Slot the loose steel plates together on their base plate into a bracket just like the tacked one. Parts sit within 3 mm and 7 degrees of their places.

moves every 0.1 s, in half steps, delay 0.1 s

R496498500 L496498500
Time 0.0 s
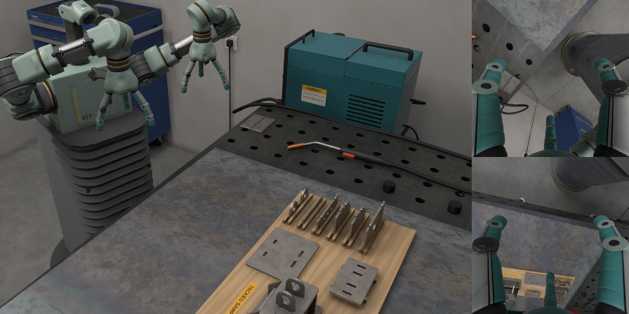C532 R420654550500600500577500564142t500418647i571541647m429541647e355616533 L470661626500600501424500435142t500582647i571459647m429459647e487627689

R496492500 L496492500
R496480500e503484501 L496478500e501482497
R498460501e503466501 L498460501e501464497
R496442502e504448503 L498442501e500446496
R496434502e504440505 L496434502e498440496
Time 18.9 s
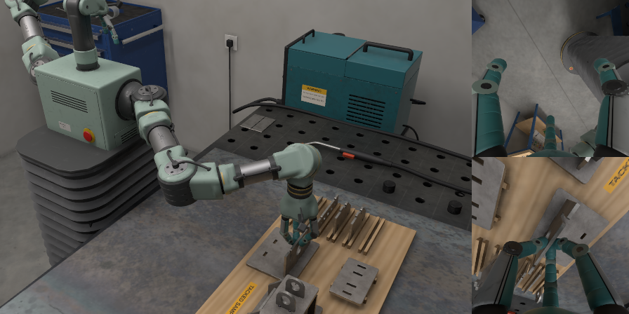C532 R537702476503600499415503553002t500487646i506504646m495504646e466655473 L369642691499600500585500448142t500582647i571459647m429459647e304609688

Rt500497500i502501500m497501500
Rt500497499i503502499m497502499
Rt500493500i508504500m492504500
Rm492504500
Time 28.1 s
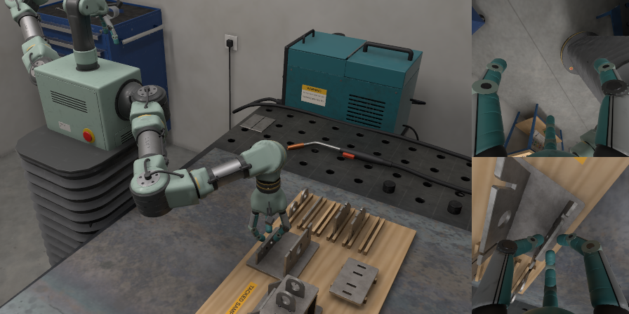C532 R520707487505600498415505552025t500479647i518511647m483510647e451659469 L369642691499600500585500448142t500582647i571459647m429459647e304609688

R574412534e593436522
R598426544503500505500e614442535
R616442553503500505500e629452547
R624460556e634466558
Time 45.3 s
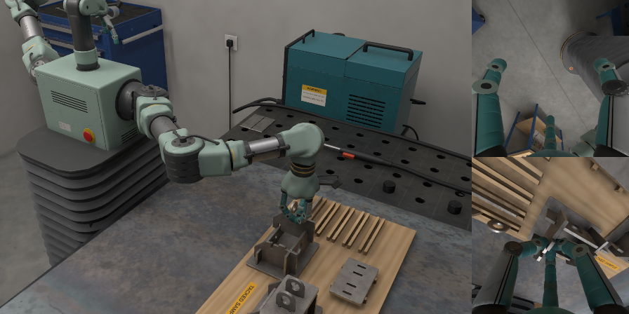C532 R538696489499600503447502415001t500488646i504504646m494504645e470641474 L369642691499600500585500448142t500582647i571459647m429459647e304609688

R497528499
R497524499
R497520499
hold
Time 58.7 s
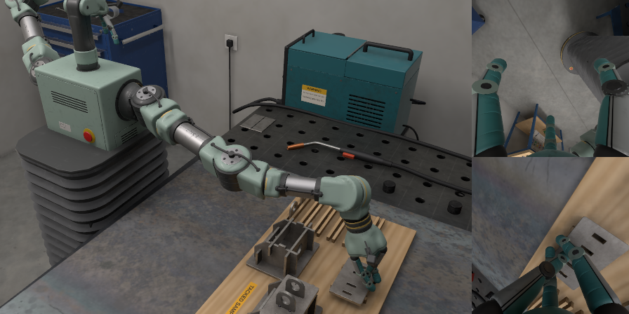C532 R582709448536591478423542548027t500530634i512512655m485508655e497658491 L369642691499600500585500448142t500582647i571459647m429459647e304609687

Rt500493505i496496493m506497492
Rt500481512i498495476m505498477
Rt500472514i501496460m499501460
Rt500479508i509502462m491506462
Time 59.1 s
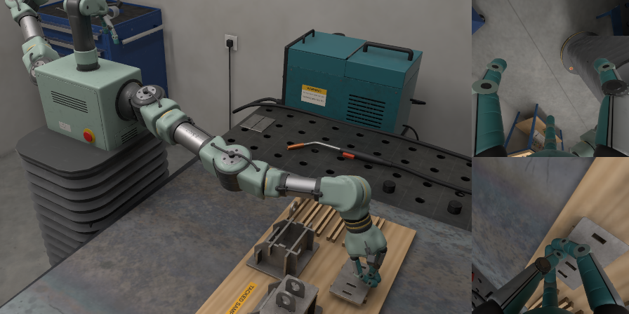C532 R582709448536591478423542548008t500520640i507505641m493503640e497658491 L369642691499600500585500448142t500582647i571459647m429459647e304609687

Rt500483507i505504477m492507474
Rt500490504i502504489m498504489
Rt500495502i503502497m498502497
Ri502502496
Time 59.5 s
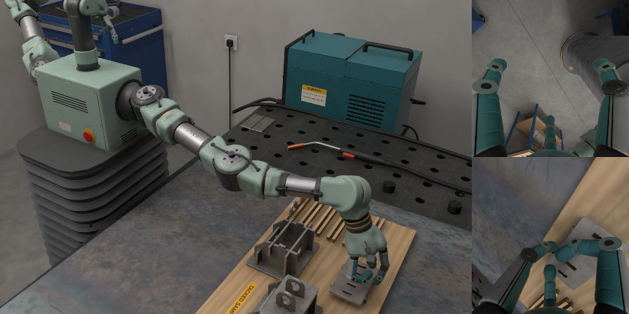C532 R582709448536591478423542548011t500505645i515508612m484509610e497658491 L369642691499600500585500448142t500582647i571459647m429459647e304609687

R496500500i501501497
R496508500t500498500
R496516500
R495520498502502499500
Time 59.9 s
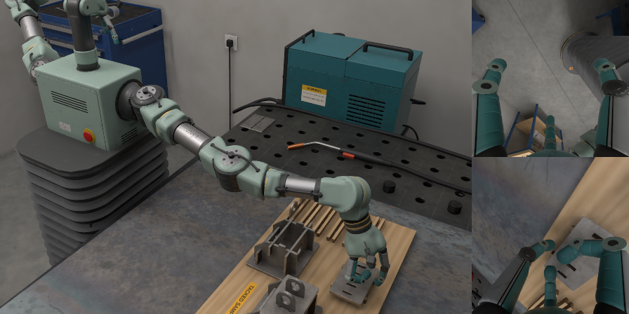C532 R582709448536591478423542548009t500500647i517510608m484509609e497658491 L369642691499600500585500448142t500582647i571459647m429459647e304609687

R495522498
R495522498
R496518500
R495512503
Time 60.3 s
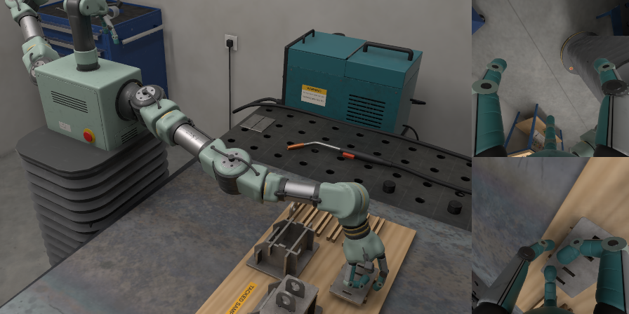C532 R581714448536591478423542549009t500500646i517510608m484509609e497660491 L369642691499600500585500448142t500582647i571459647m429459647e304609687

R489506505
R482500509
R477498511
R475496512
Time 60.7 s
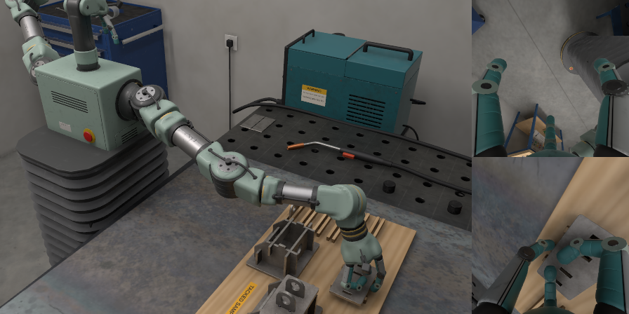C532 R580715449536591478423542549010t500499647i517510608m484509609e495662490 L369642691499600500585500448142t500582647i571459647m429459647e304609687

R477496511t500502499
R477496513t500503499
R477498513500500500500t500504499
R479498512t500504498
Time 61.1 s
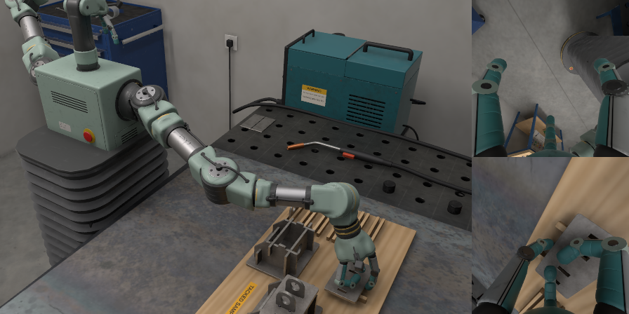C532 R577715451536591478423542549011t500498648i517510608m484509609e489663486 L369642691499600500585500448142t500582647i571459647m429459647e304609687

R482498509t500504498
R487496506t500504498
R492492502
R497484499
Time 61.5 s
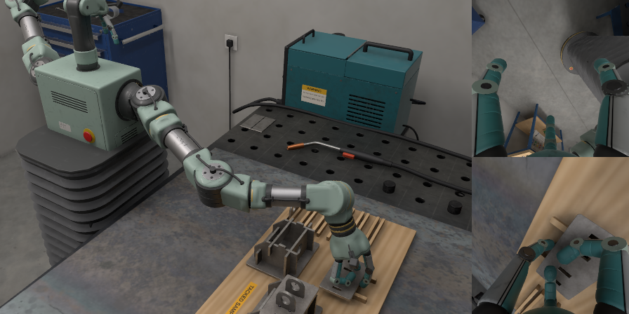C532 R575715453536591477423542548010t500499647i517510608m484509609e486664483 L369642691499600500585500448142t500582647i571459647m429459647e304609687

R499472498
R498458501t500503498
R487458506503500505500
R472468516510500517500t500499500
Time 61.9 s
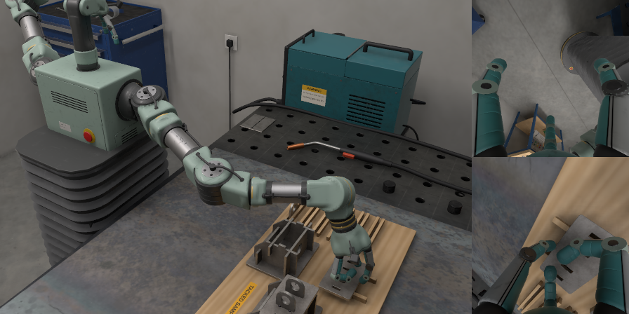C532 R575711453535591478423542549011t500502646i517510608m484509609e486662483 L369642691499600500585500448142t500582647i571459647m429459647e304609688

R460482523518500529500t500498501
R453490527524500537500t500497501
R450492530526500541500
R448492531526500541500
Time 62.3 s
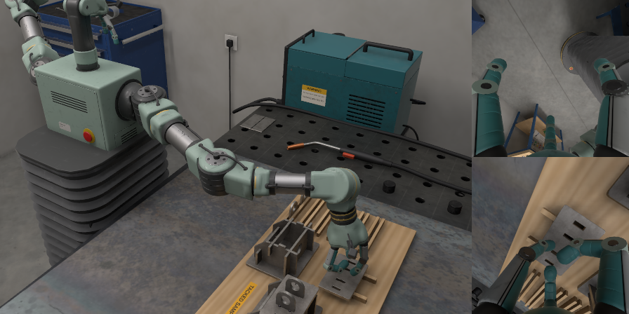C532 R568708456521597487418525552010t500500646i517510608m484509609e488655484 L369642691499600500585500448142t500582647i571459647m429459647e304609688

R457492527523500534500
R473494517
hold
hold
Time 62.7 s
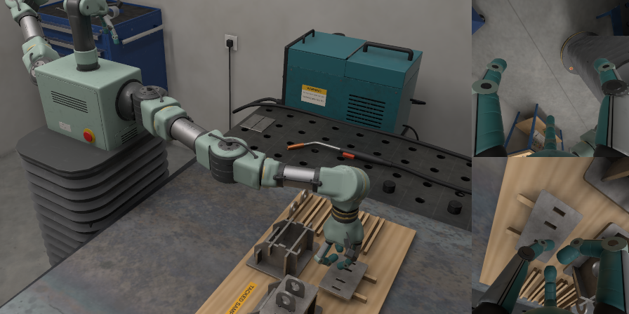C532 R562708461504600498416504553009t500500646i517510608m484509609e494650488 L369642691499600500585500448142t500582647i571459647m429459647e304609688

R496496500
hold
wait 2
Rt500488505i503502511m497502511
Rt500463509i517510531m482510531
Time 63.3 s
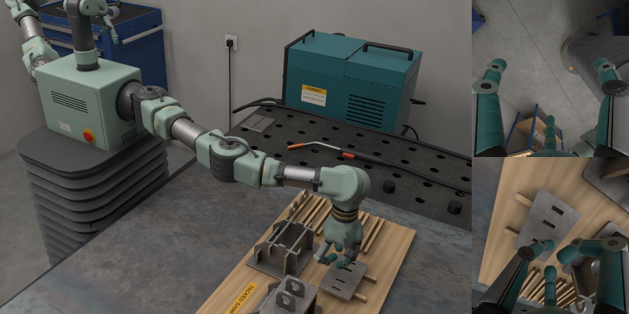C532 R562708461503600498416504553009t500500646i517510608m484509609e495650488 L369642691499600500585500448142t500582647i571459647m429459647e304609687

Rt500441506i540523538m460523538
Rt500436497i548528526m452528526
Ri535520509m465520509
Rt500475492i519511499m481511499
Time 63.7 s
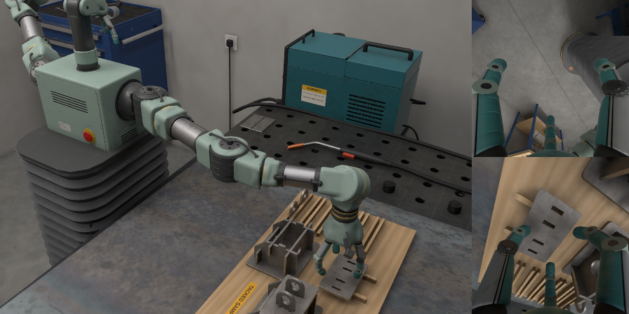C532 R562708461503600498416504553101t500443654i551530648m449530648e495650488 L369642691499600500585500448142t500582647i571459647m429459647e304609687

Ri508504498m492504498
hold
R497500499t500504499i497498499m502499499
R497510499t500508500m504498500
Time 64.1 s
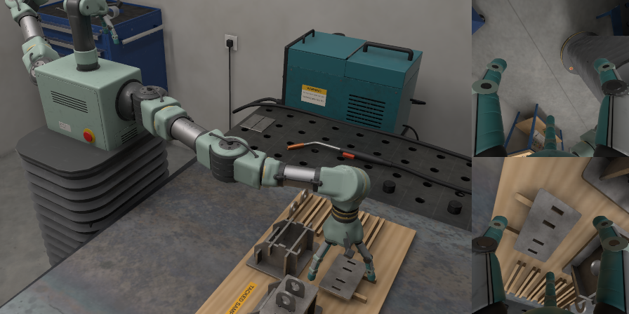C532 R562708461503600498416504553142t500419647i570540647m430540647e494650488 L369642691499600500585500448142t500582647i571459647m429459647e304609687

R497522499i496498500
R497530499i496498500m504498500e504524503
R498532501t500502500i495498500e506526504
R498526501i496498500m503498500e506522504
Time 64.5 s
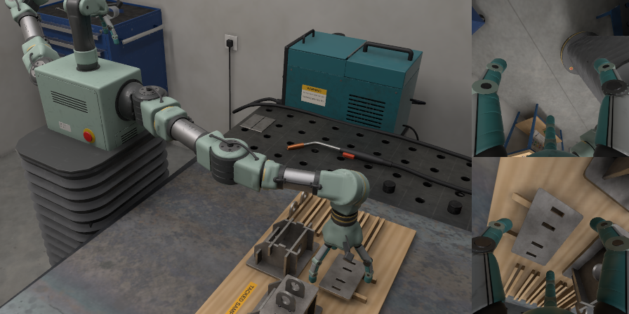C532 R561710461503600498416504554135t500426647i566538647m434538647e495652488 L369642691499600500585500448142t500582647i571459647m429459647e304609687

R498518501t500502500i496498500m503498500e504518503
R497510499t500502500i496498500m503498500e503510501
Rt500503500i496498500m503498500
Rt500503500i496497500m503498500
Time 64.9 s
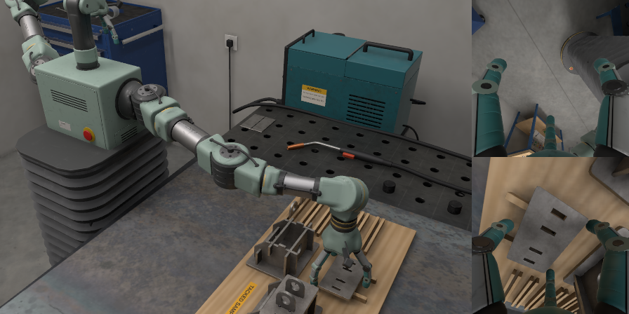C532 R562715461503600498416504554125t500429647i560535647m439535647e495655489 L369642691499600500585500448142t500582647i571459647m429459647e303609688

Rt500503500i496497500m503498500
Rt500503500i496497500m503498500
Rt500503500i496498500m503498500
Rt500503500i496498500m503498500
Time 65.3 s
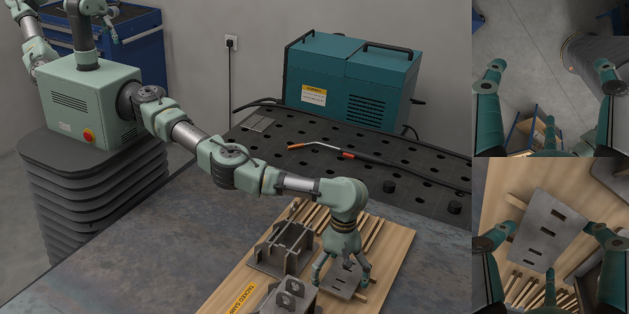C532 R562715461503600498416504553115t500433647i555532647m442533647e495655489 L369642691499600500585500448142t500582647i571459647m429459647e304609687

Rt500503500i496497500m503498500
Rt500503500i496497500m503498500
Rt500504500i496497500m503498500
Rt500499500i495497500m504498500
hold
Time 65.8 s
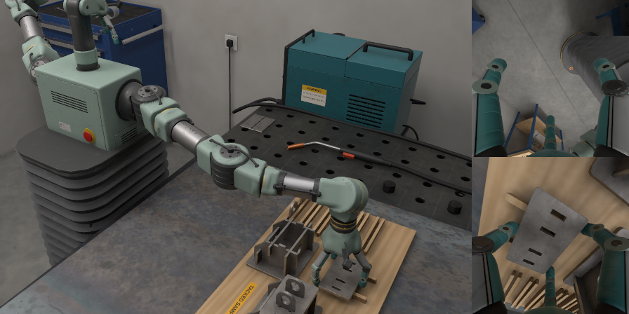C532 R562715461503600498416504554107t500437647i551530646m447530647e495655489 L369642691499600500585500448142t500582647i571459647m429459647e304609688

Ri495496500m499501500
hold
Ri496496501
Ri496496501
R496496502500500500500t500508500i494495500m506496500
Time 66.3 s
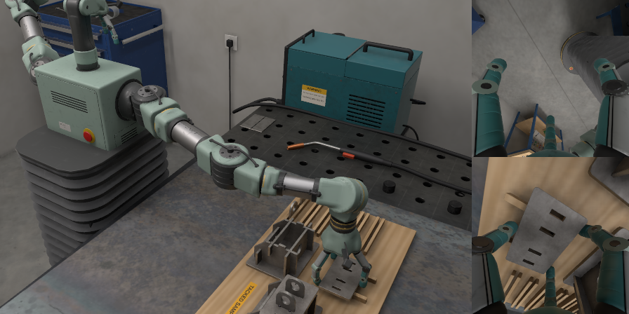C532 R561715461503600498416504554106t500435647i548529647m446531647e495655489 L369642691499600500585500448142t500582647i571459647m429459647e304609688

Rt500519500i481488498m520489500
Rt500528498i470481493m531482496
Rt500531497i471480492m529482495
R497496499t500537495i475477491m523479493
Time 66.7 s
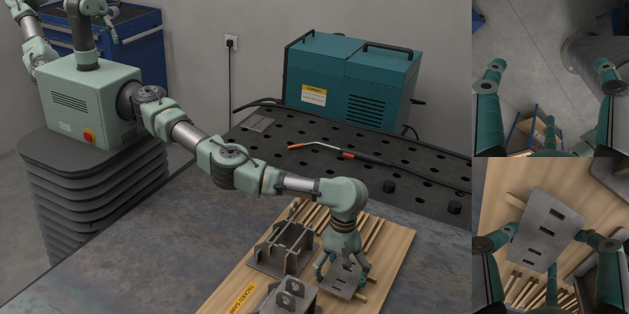C532 R561715461503600498416503554086t500437646i534527646m463528647e495655489 L369642691499600500585500448142t500582647i571459647m429459647e304609688

Rt500536496i484477493m513479495
Rt500535496i488475494m510478495
Ri489474494m509477495
R497486499
R496464502i490473494m507476495
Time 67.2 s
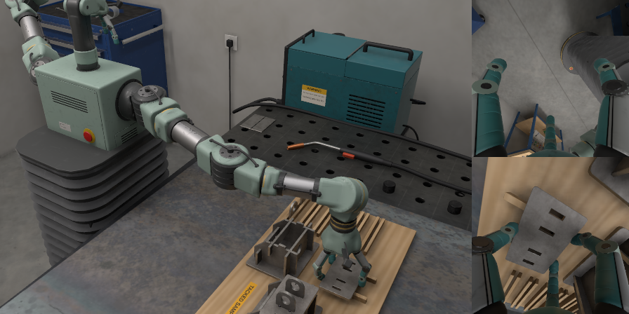C532 R561715461503600498416503554081t500437646i530527645m467527646e495655489 L369642691499600500585500448142t500582647i571459647m429459647e304609687

R489436505i491473494
R476406514i492472494m506476496
R454388524i493472494m505477496
R432386539i494472494m504476496e417452446
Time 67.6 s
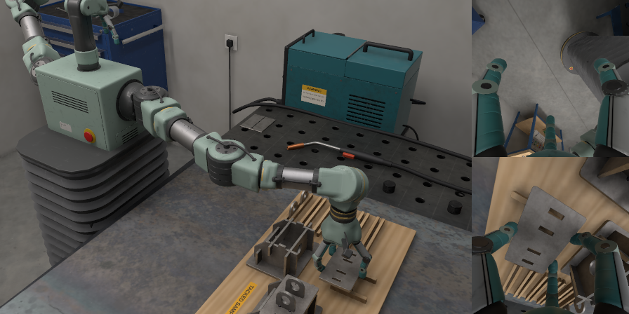C532 R560706462503600498416503554081t500436646i530525646m466526646e492651487 L369642691499600500585501448142t500582647i571459647m429459647e304609687

R414400552
R400422561i495472494m503476496
R393446564
R391470565
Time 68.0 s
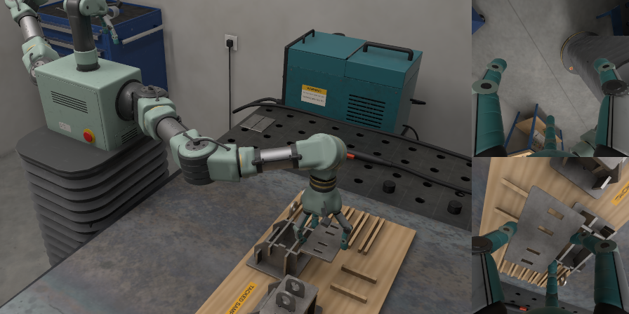C532 R547692470503600498416504554081t500435646i530524646m465525646e478644478 L369642691499600500585500448142t500582647i571459647m429459647e303609687

R403492557e418516468
R424508545
R449522528
R470528516
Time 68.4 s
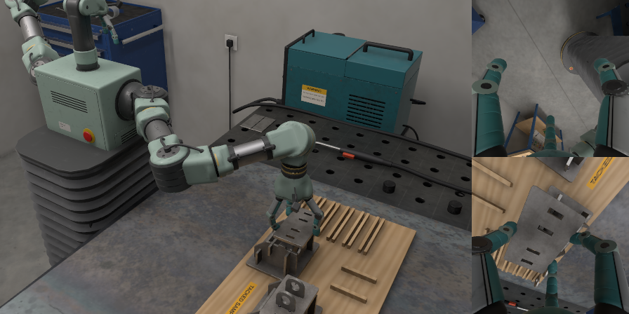C532 R533690478503600498416504554081t500435646i530524646m465525646e463645472 L369642691499600500586500448142t500582647i571459647m429459647e304609688

R485526510
R491514504500498500500
hold
hold
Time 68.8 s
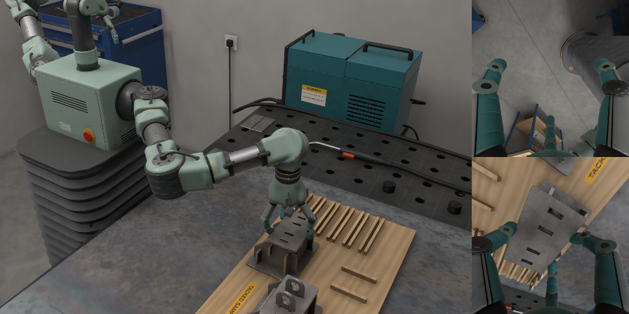C532 R530695481503600498415503553081t500435646i530524646m465525646e460648471 L369642691499600500585501448142t500582647i571459647m429459647e304609688

R496494500
hold
Ri495473494m502476496
R496496500500502500500
R495498503
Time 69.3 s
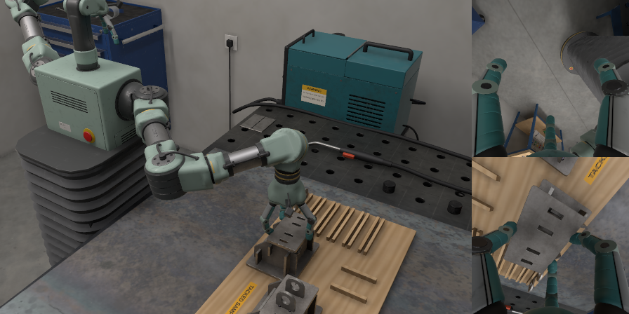C532 R530696481503600498415503553081t500435646i530524646m465524646e460649471 L369642691499600500585500448142t500582647i571459647m429459647e304609688

R495500503501502502500
R495502503
R496504500i480482491m520484493
R497508499
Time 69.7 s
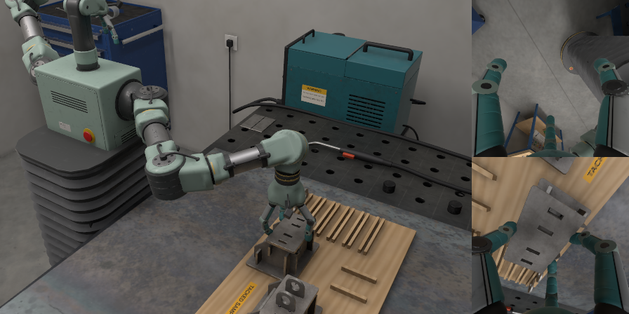C532 R529697481501600499416502554081t500435646i530524646m465524647e460649471 L369642691499600500585500448142t500582647i571459647m429459647e304609688

R497510499
R497508499i485477492m514482494
R496504500499500498500i489476493m511481494
hold
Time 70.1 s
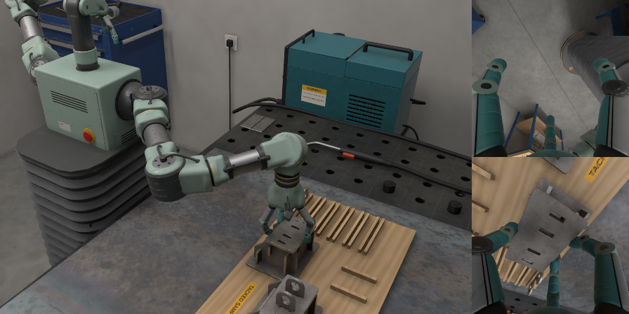C532 R529698481502600498416502554076t500437646i524527644m471526645e460650471 L369642691499600500585500448142t500582647i571459647m429459647e304609688

Ri490475493m510480495
hold
R497502499
hold
R497494499i491475494m509480495
R497482499
R497476499
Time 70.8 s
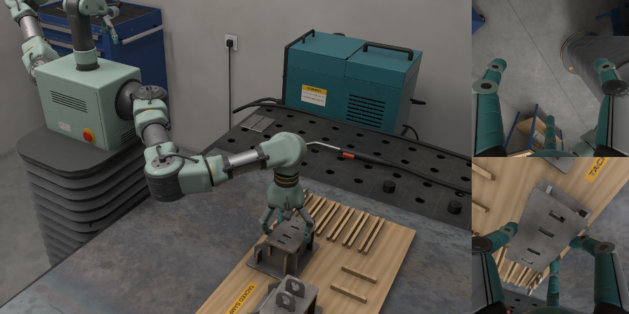C532 R529698481502600498416503554076t500437646i524527644m472526645e459650471 L369642691499600500585500448142t500582647i571459647m429459647e304609688

R497476499i492474494m508480496
R496482500500500500500
hold
Ri492473493m507479495
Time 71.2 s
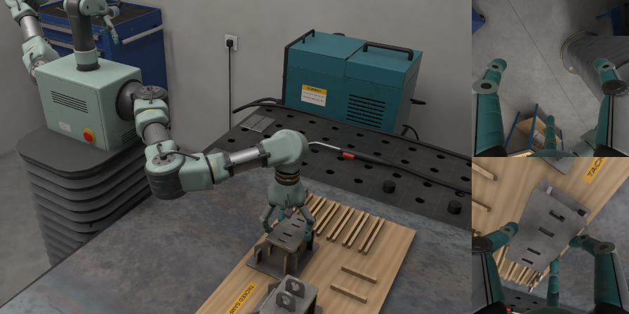C532 R529696481502600498416502554076t500437646i525527645m471526645e460648471 L369642691499600500585500448142t500582647i571459647m429459647e304609688

hold
hold
R498494496505498496500t500535496m506479496
R497496495508496494500
R497496495508496494500i493473493m505479496
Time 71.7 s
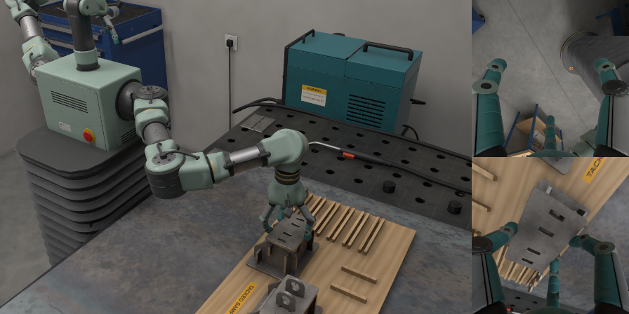C532 R529696481502600499416502554076t500437646i525526645m471526645e460648471 L369642691499600500585500448142t500582647i571459647m429459647e304609688

R498498496
R497502499
R497508499i494473494m504479497
R497510499
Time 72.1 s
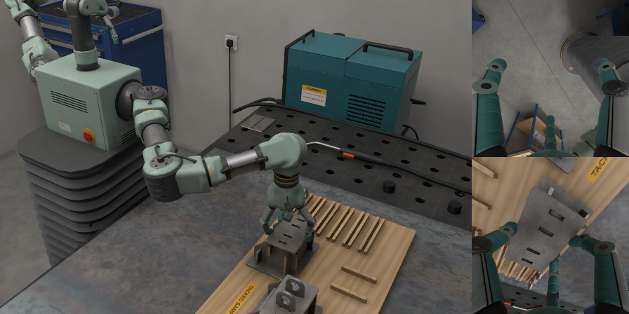C532 R529697480504600502415502552076t500436646i525526645m471525645e459650470 L369642691499600500585500448142t500582647i571459647m429459647e304609688

R497508499
Rm503479496
hold
hold
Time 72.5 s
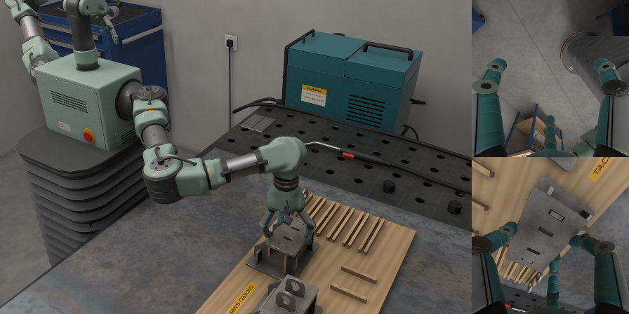C532 R529699480504600503415502552076t500436646i526526645m471525646e458651470 L369642691499600500585500448142t500582647i571459647m429459647e304609688

R497498499t500527499i494480496m504486498
Rt500509501i497495500m501496500
Rt500499500i501500500m499500500
R497496499t500498500i502501500m498501500
R499496498t500497500i503501500m497501500
Rt500497500i504501500m495501500
R501498497t500493500i522508501m478508500
R503498496t500490501i536512500m468513499
